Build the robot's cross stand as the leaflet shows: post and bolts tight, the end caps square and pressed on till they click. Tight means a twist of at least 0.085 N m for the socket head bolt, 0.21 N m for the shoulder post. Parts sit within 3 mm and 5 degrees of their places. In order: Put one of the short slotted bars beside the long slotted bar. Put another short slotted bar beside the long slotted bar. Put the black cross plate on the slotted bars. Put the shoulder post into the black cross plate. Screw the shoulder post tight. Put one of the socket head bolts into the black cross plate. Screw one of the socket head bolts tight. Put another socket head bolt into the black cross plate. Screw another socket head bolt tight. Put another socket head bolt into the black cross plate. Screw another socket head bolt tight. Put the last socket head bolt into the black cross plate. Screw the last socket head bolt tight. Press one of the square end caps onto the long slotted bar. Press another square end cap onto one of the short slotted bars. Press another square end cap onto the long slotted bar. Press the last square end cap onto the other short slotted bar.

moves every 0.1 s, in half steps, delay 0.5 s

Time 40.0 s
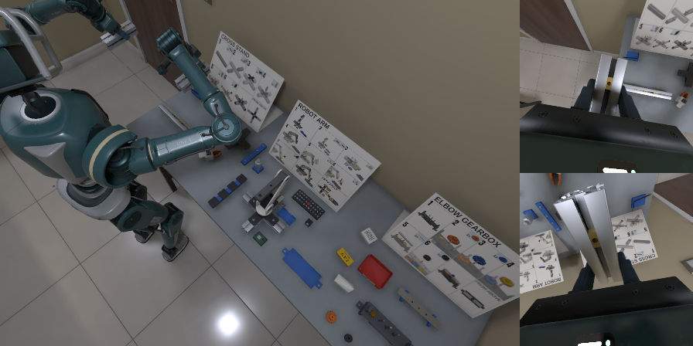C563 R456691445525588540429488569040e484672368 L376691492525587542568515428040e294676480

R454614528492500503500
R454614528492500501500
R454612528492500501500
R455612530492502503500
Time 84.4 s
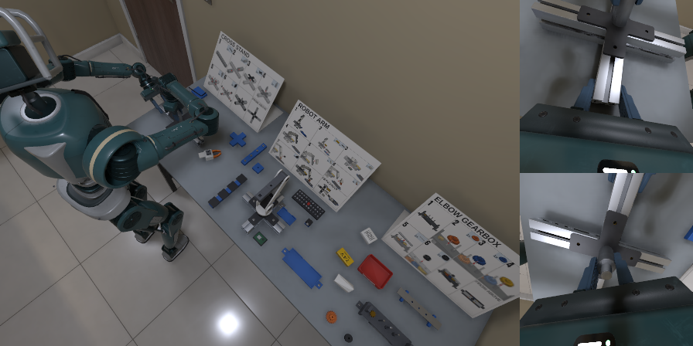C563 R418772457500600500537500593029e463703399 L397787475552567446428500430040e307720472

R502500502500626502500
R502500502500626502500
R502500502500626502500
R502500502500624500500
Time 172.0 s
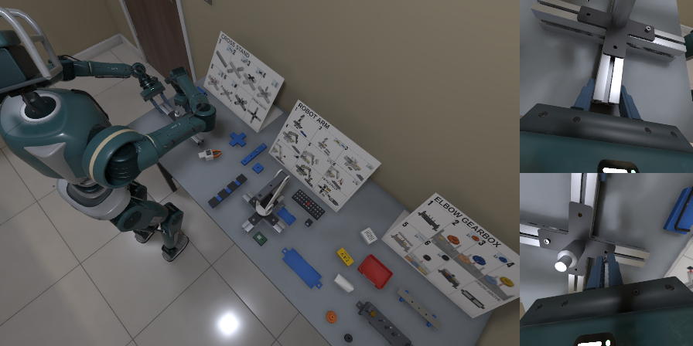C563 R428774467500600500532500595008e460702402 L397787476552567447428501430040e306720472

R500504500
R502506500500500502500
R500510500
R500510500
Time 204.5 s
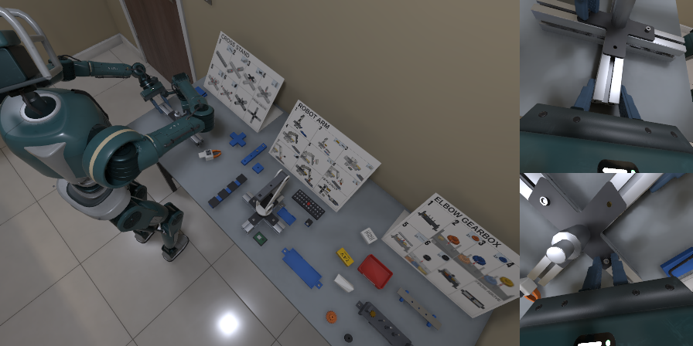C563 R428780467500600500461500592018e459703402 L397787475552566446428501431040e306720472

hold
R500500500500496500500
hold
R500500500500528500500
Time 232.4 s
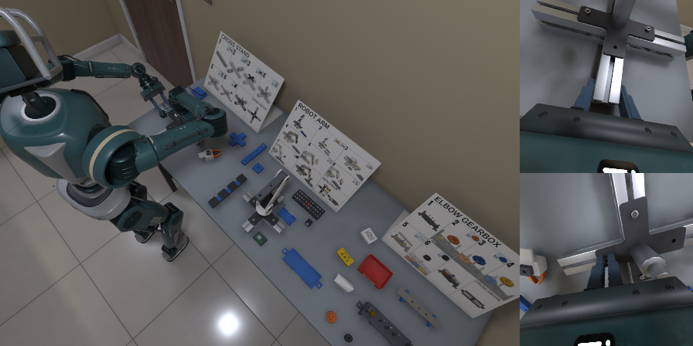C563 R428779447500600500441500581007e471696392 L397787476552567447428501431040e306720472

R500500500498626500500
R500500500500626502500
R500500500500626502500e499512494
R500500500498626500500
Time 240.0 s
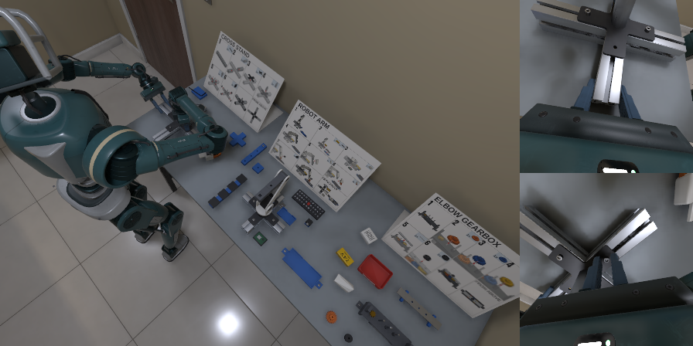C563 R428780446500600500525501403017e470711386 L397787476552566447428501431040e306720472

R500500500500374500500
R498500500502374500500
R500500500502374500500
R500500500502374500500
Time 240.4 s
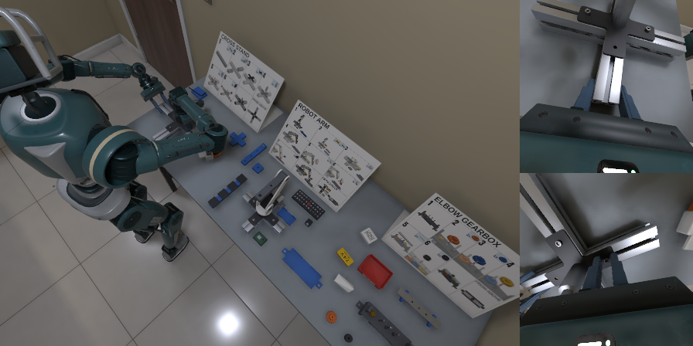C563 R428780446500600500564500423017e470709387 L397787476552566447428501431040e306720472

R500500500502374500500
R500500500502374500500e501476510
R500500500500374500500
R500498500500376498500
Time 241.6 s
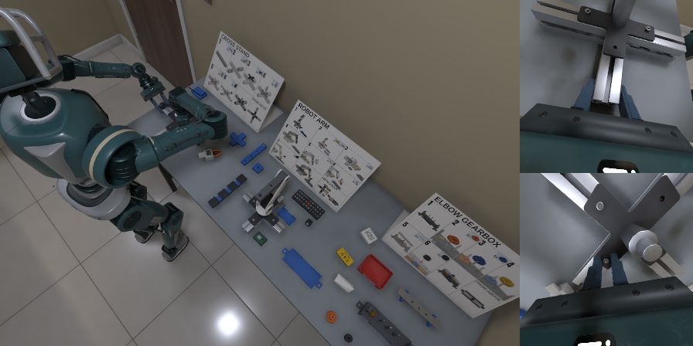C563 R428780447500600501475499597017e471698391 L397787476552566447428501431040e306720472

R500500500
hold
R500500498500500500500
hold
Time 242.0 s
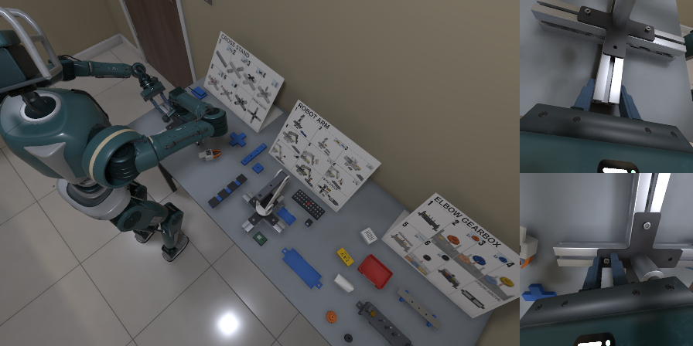C563 R428780446500600501410499544017e471695392 L397787476552566447428501431040e306720472

hold
R500500498498528500500
R500500498498574500500
R500500500498610500500e500506498
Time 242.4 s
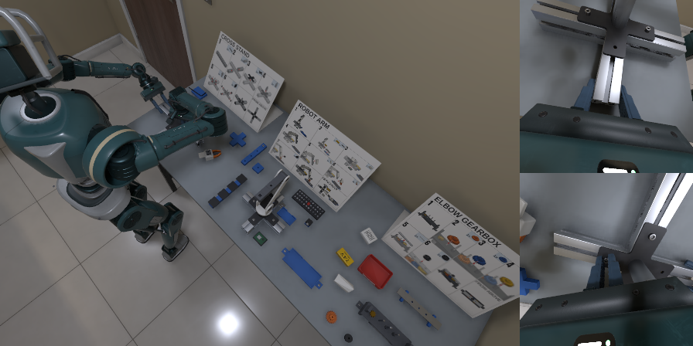C563 R428780447500600501404499527008e471695392 L397787476552566447428501431040e306720472

R500500500498624500500
R500500500498626500500
R500500500498626500500
R500500500498626500500
R500500500500626500500
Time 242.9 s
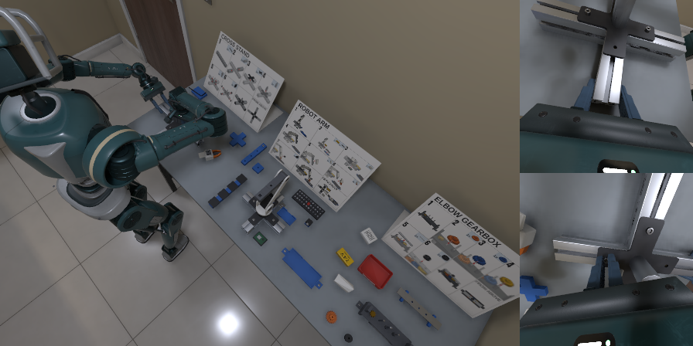C563 R428780447500600500412500548008e471696392 L397787476552566447428501431040e306720472

R500500500500626500500
R500500500498626502500
R500500500498626502500e500512496
R500500500500626500500
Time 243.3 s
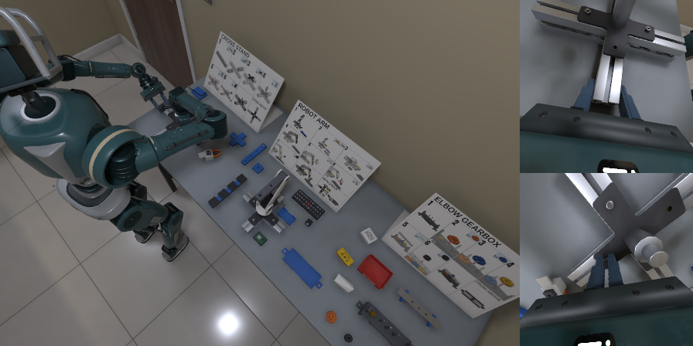C563 R428780447500600500482500598008e471698391 L397787476552566447428501431040e306720472

R500500500500624500500
R500500500498624502500
R500500500498626502500
R500500502498626500500
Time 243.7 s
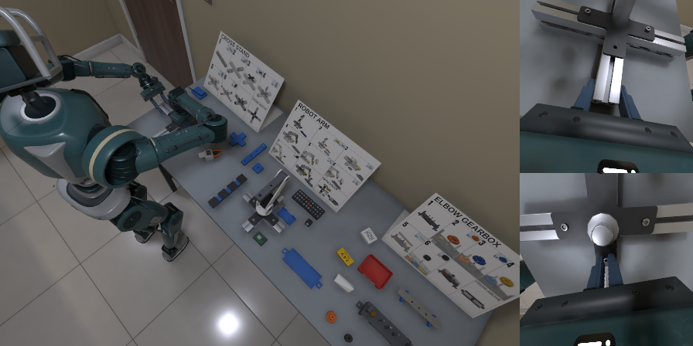C563 R428780446500600500566500575008e471702390 L397787476552566447428501431040e306720472

R500500502498626500500
R500500502500626500500
R500500500500608500500e499512492
R500500500500576500500
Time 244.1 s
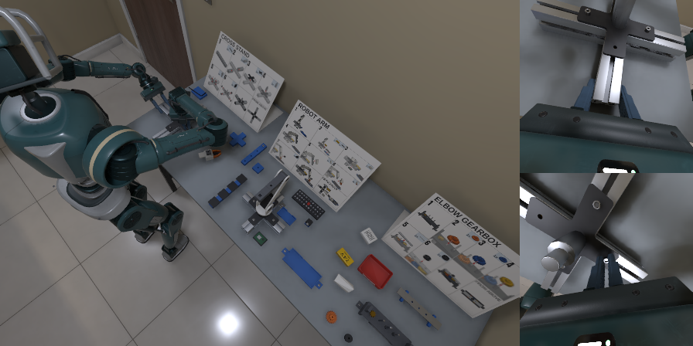C563 R428780446500600500600500496008e471705388 L397787476552566447428501431040e306720472

R500498500500542500500
R500498500500518500500
hold
hold
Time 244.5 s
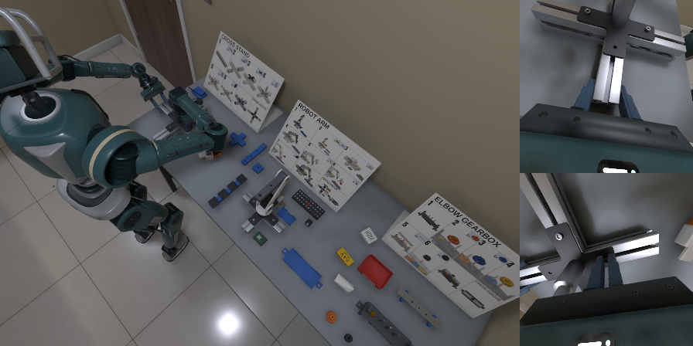C563 R428780446500600500559500419008e470710387 L397787476552566447428501431040e306720472

hold
hold
hold
hold
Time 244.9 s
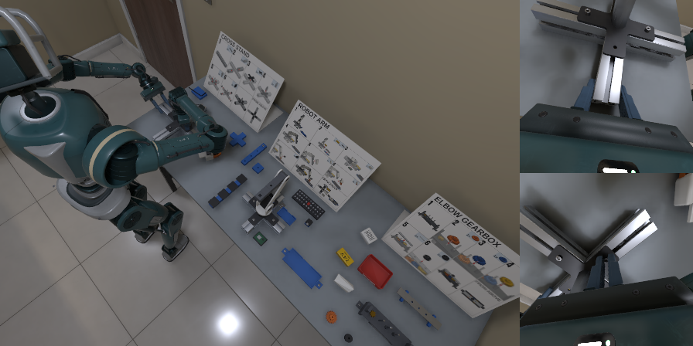C563 R428780446500600500525500403008e470711386 L397787476552566447428501431040e306720472

hold
R500496500500500500510
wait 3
R500502500500472500500
R500502500500424500500
R500500500502390500500
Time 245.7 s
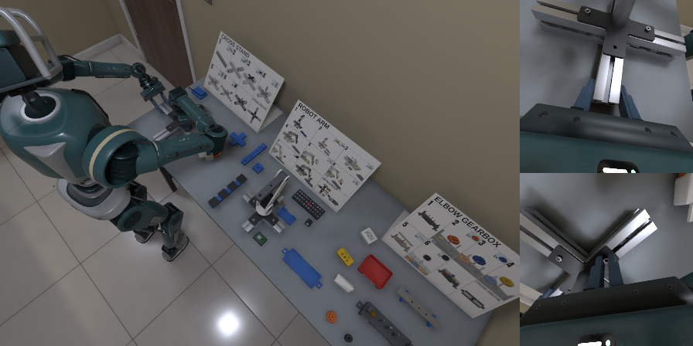C563 R428780446500600500525500403013e470711386 L397787476552566447428501431040e306720472

R500500500502378500500
R500500500502374500500
R500500500500374500500
R500500500500374498500
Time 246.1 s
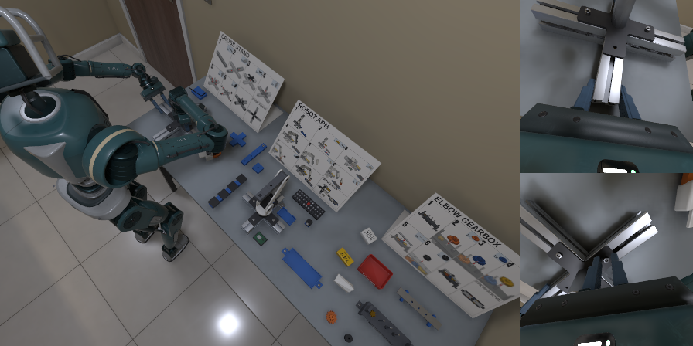C563 R428780446500600500538500407018e470710386 L397787476552566447428501431040e306720472

R500500500502374500500
R500500498502374500500e503476508
R502500498500374500500
R500500500500374500500
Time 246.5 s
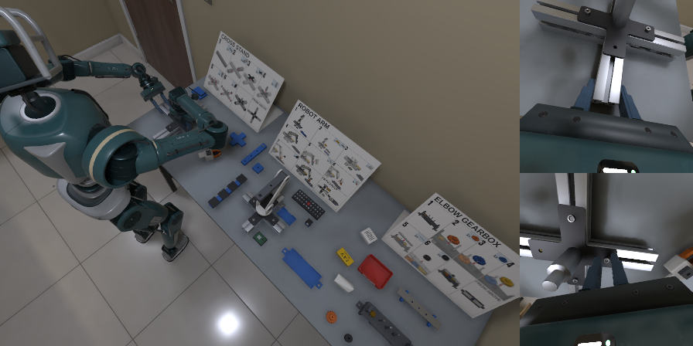C563 R428780447500600500595500470018e471707387 L397787476552566447428501431040e306720472

R500500500502376500500
R500500500502376500500
R500500500500374500500
R500500500500374500500
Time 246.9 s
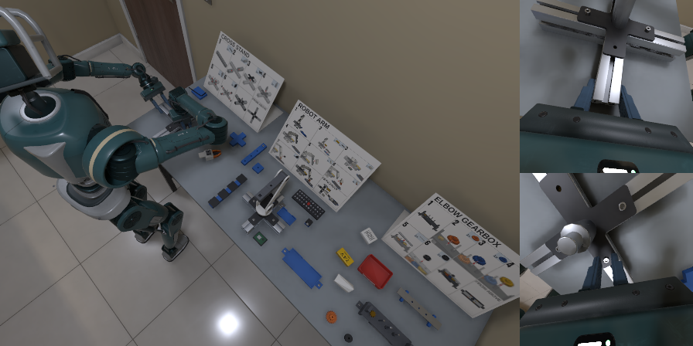C563 R428780446500600501583500556018e471703389 L397787476552566447428501431040e306720472

R500500500502374500500
R500500498502374500500
R500500500502374500500
R500500500500392500500
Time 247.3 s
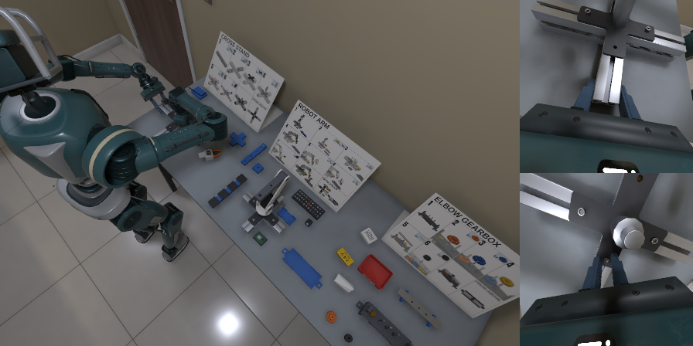C563 R428780446500600500509500600018e471699391 L397787476552566447428501431040e306720472

R500500500500424500500e497486508
R500498500500458500482
hold
R500500500500496500500
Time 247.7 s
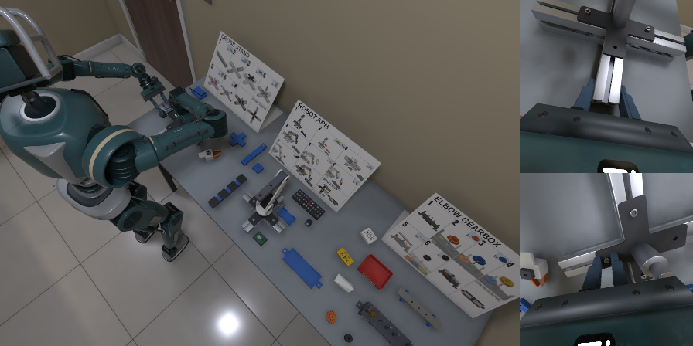C563 R428780446500600501427499569018e471697392 L397787476552566447428501431040e306720472

hold
R500500500500528500500
R500502500500576500500
R500502500498610500500
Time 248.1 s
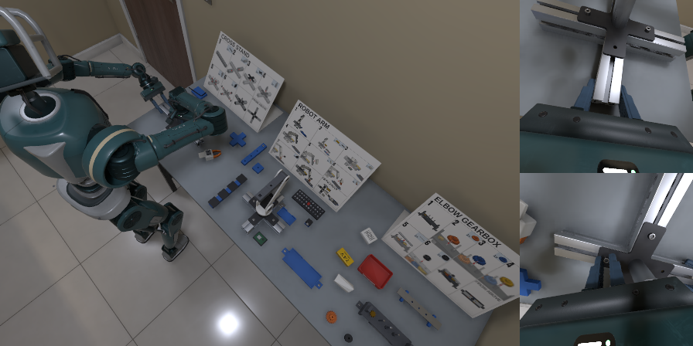C563 R428780446500600500404499527008e471694393 L397787476552566447428501431040e306720472

R500502500498622500500
R500502500498626500500
R500502500500626500500
R500502500498626500500
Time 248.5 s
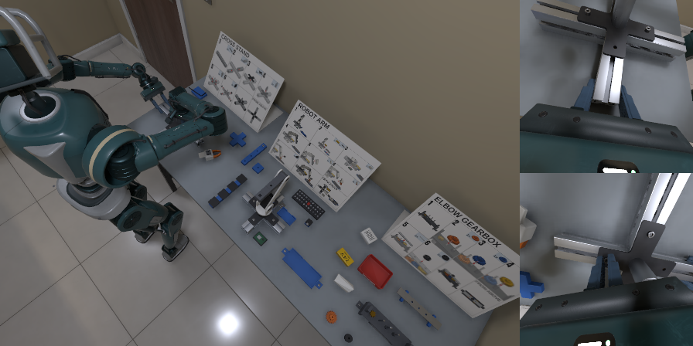C563 R428780446500600500408499539007e471694393 L397787476552566447428501431040e306720472

R500502500498626500500
R500500500498626500500
R500500500500626500500e501510494
R500500498500626502500
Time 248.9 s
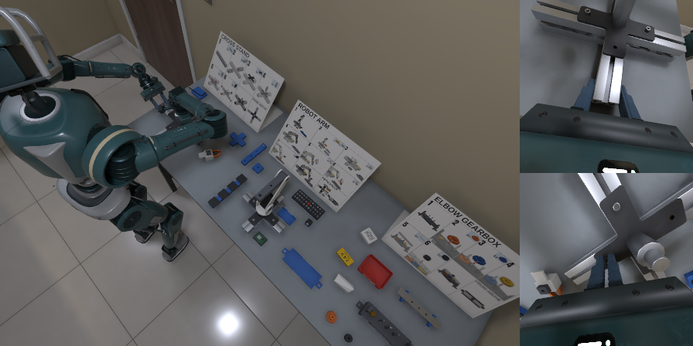C563 R428780446500600500471500596007e471697392 L397787476552566447428501431040e306720472

R500500498498624502500
R500500498498624502500
R500500498498626500500
R500500500498626500500
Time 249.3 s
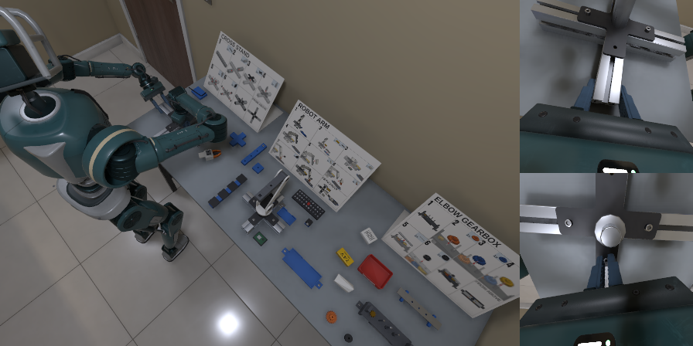C563 R428780447500600500557500582007e471701390 L397787476552566447428501431040e306720472

R500500500498626502500
R500500500498626502500e497516494
R500500500498626500500
R500500500498608500500
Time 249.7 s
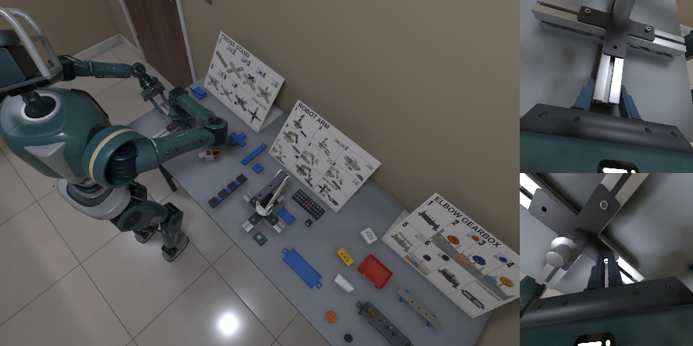C563 R428780447500600501600500507007e471704389 L397787476552566447428501431040e306720472

R498500500500574500500
R498500500500542502500
R498500500500518502500
hold
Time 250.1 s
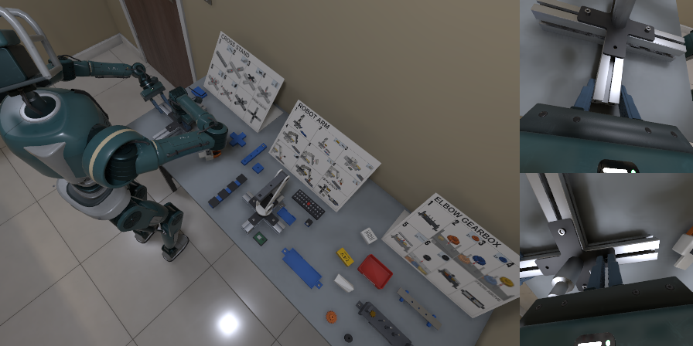C563 R428780446500600500567500426007e471708387 L397787475552566447428501431040e306720472

hold
R498500500500500500511
hold
hold
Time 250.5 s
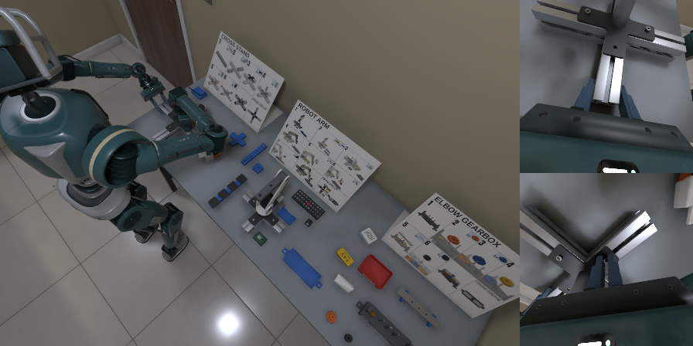C563 R428780446500600500525500403007e470710386 L397787476552566447428501431040e306720472

hold
R502500500500490500500
R502500500500450500500
R500500500502404500500
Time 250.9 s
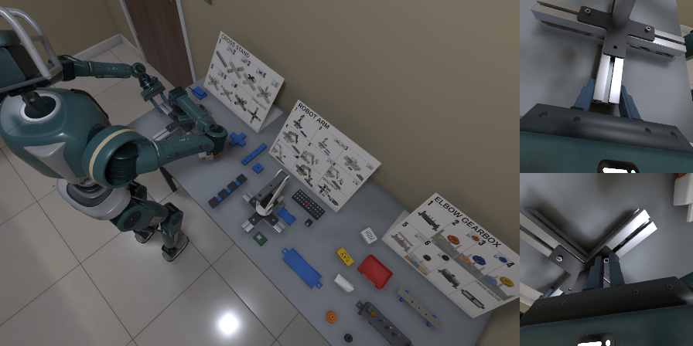C563 R428780446500600500525500403015e470711386 L397787476552566447428501431040e306720472

R500500500502380500500
R500500498500376500500
R500500500500374500500
R500500500502374500500e501478512
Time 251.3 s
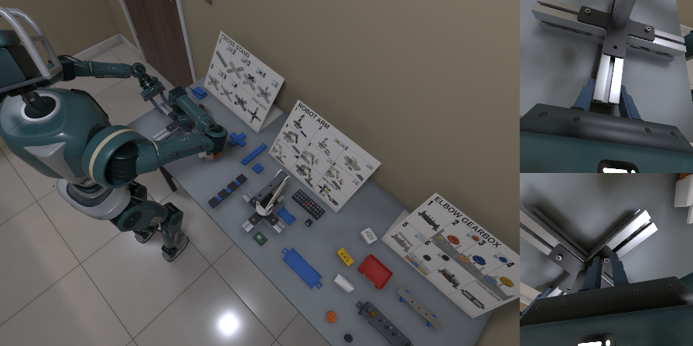C563 R428780446500600500531500405018e470711386 L397787476552566447428501431040e306720472

R500500500502374500500
R500500500502374500500
R500500500500374500500
R500500500500376500500
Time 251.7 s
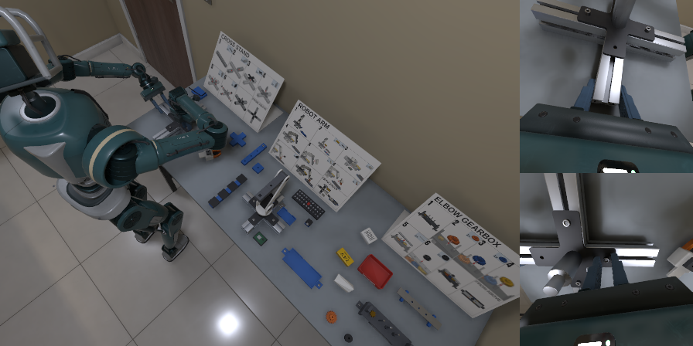C563 R428780446500600500591500459018e471707387 L397787476552566447428501431040e306720472

R500500500500376500500
R500500500502374500500
R500500500502374500500e501478508
R500500498502374500500
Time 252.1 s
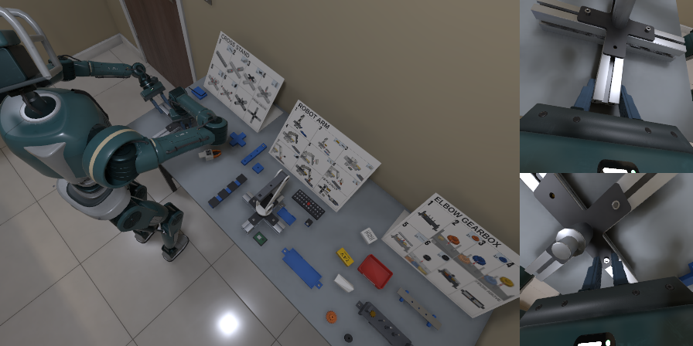C563 R428780446500600501589500546018e471703389 L397787476552566447428501431040e306720472

R500500500502374500500
R500500500500376500500
R500500500500376500500
R500500500500380500500
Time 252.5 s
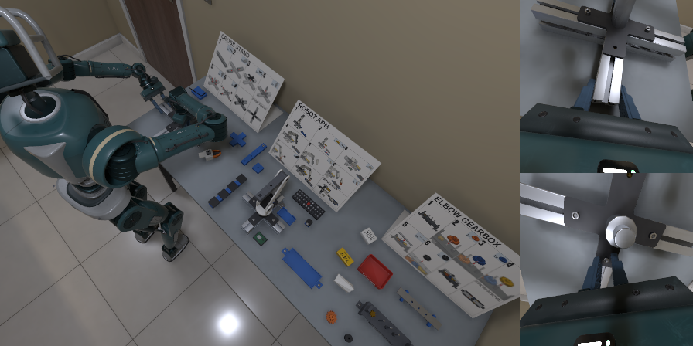C563 R428780446500600500519500598018e471700390 L397787476552566447428501431040e306720472

R500500500502406500500
R500500500502440500482
R500500498500472500500
R500500500
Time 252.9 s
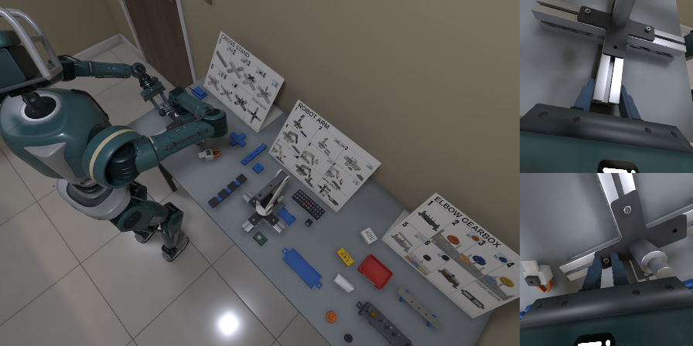C563 R428780447500600500436500577018e471696392 L397787476552566447428501431040e306720472

hold
R500500500500508500500
R500500500500550500500
R500500500500596500500
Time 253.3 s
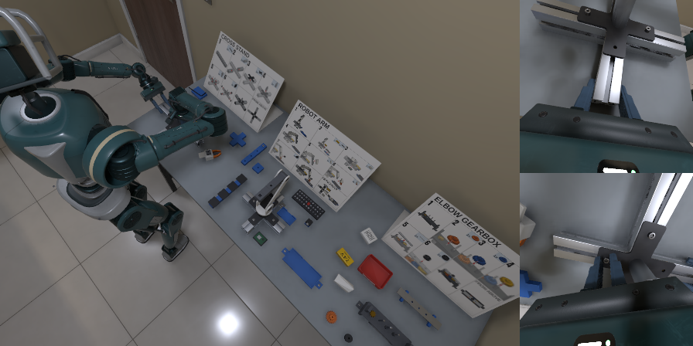C563 R428780446500600501404499528010e471695392 L397787476552566447428501431040e306720472

R500500500498620500500e500506498
R500500500498624500500
R500500500498626500500
R500500500500626500500
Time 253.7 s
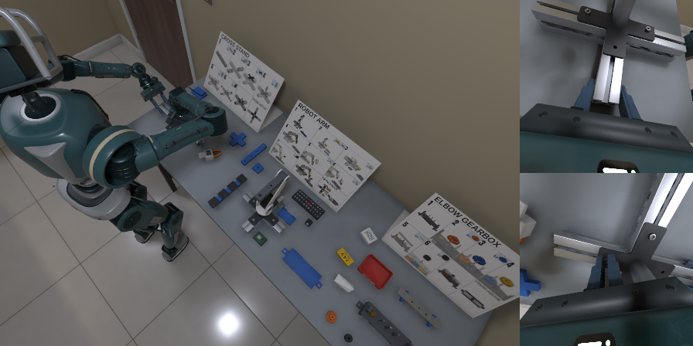C563 R428780446500600500405500532007e471695393 L397787476552566447428501431040e306720472

R500500500500626500500
R500500500498626500500
R500500500498626502500
R500500500500626502500
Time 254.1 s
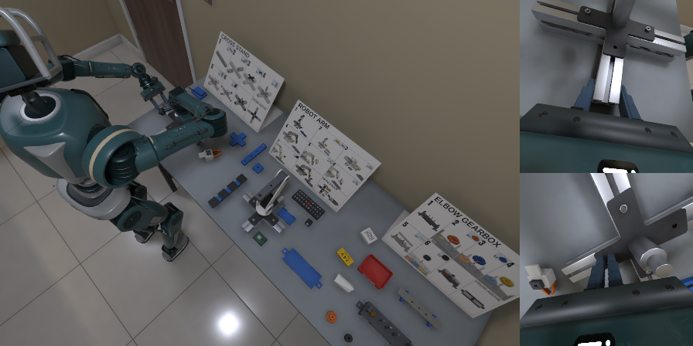C563 R428780446500600500460500592007e471696392 L397787476552566447428501431040e306720472

R500500500500626500500
R500500500498624500500e499514494
R500500500498624502500
R500500500500626502500
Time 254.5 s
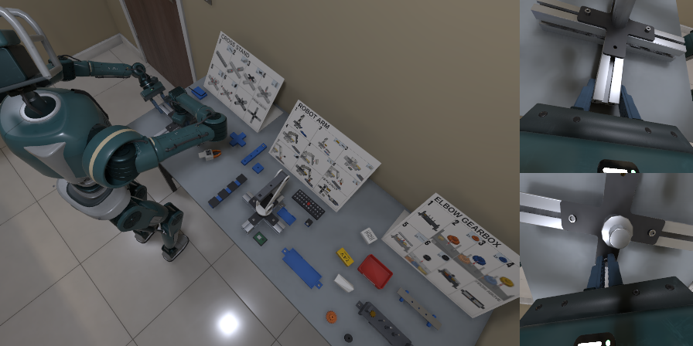C563 R428780447500600500548500588007e471700391 L397787476552566447428501431040e306720472

R500500500500626500500
R500500500498626500500
R500500500498626502500e497514494
R500500500500620502500
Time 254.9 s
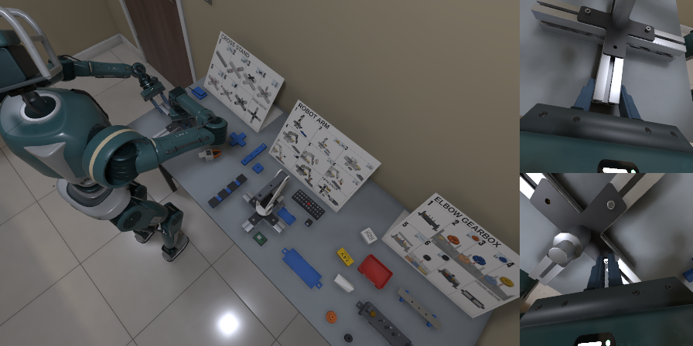C563 R428780447500600500598500518007e471704389 L397787476552566447428501431040e306720472

R498500500500592500500
R498500500500558500510
R498500500500528502500
hold
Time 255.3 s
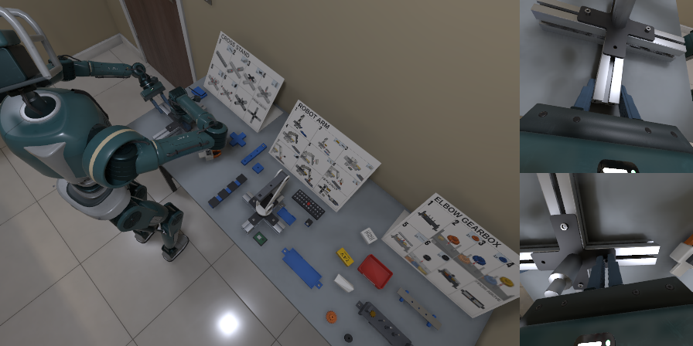C563 R428780447500600500575500434007e470708387 L397787476552566447428501431040e306720472

hold
hold
hold
hold
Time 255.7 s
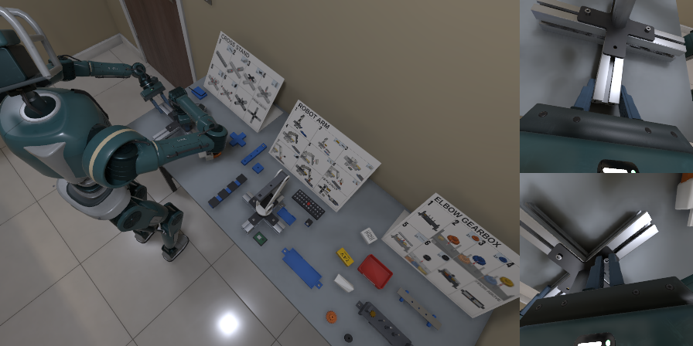C563 R428780447500600501527501404015e470710386 L397787476552566447428501431040e306720472

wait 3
R500502500500450498500
R500502500500400498500
R500500500500378500500
R500498500500376500500
R500500500502374500500
R500500500502374500500
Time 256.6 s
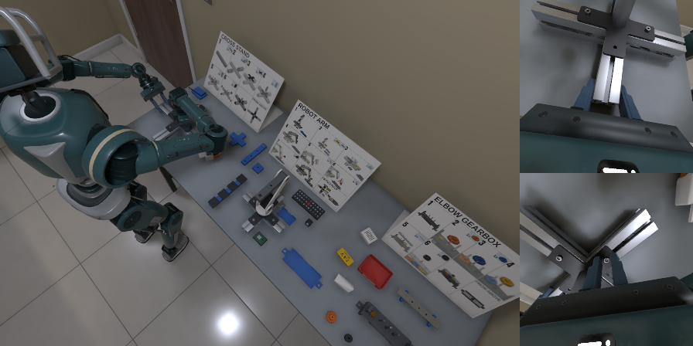C563 R428780446500600501525501403017e470710386 L397787476552566447428501431040e306720472

R500500500502374500500
R500500498500374500500e503476510
R500500500500374500500
R502498500502376500500
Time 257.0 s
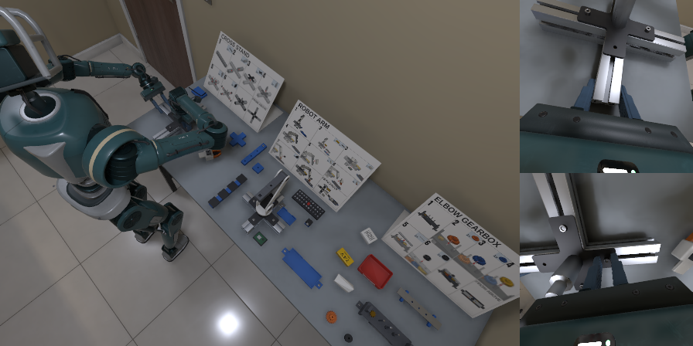C563 R428780447500600500586500449017e470707388 L397787476552566447428501431040e306720472

R500498500502376500500
R500500498502374500500
R498500500500374500500
R500500500500374500500
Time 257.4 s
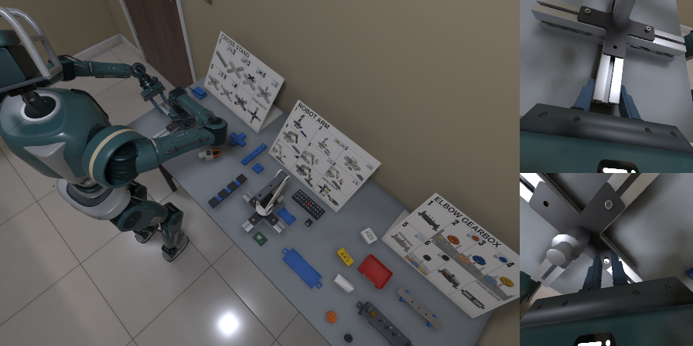C563 R428780446500600500593500536017e471703389 L397787476552566447428501431040e306720472

R500500500502374500500
R500500500502374500500e499480508
R500500500502376500500
R500500500500380498500
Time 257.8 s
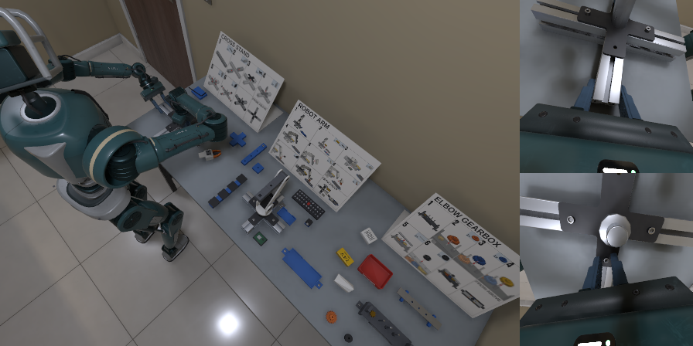C563 R428780446500600501530499595017e471700391 L397787476552566447428501431040e306720472

R500500500500408498500
R500500500500440500482
R502500500500472500500
hold
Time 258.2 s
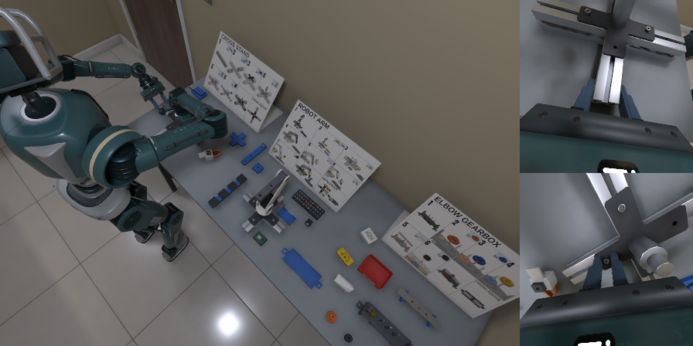C563 R428780446499600501444499583017e471697392 L397787476552566447428501431040e306720472

R500500500
R500500500500508500500
R500500500500550500500
R500500500500596502500
